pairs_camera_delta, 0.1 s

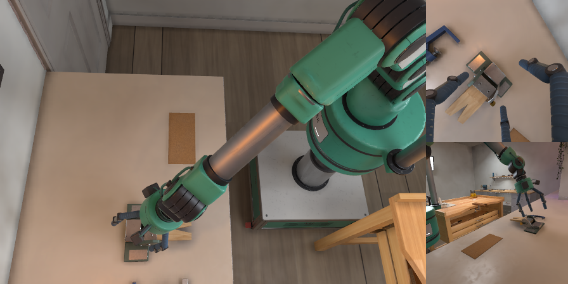R -204 231 1043, -49 37 79, -87 -17 -47, 128. Camera 1156, 10 -41 -91

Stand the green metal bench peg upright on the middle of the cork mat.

position x=-3 y=+2 z=+5
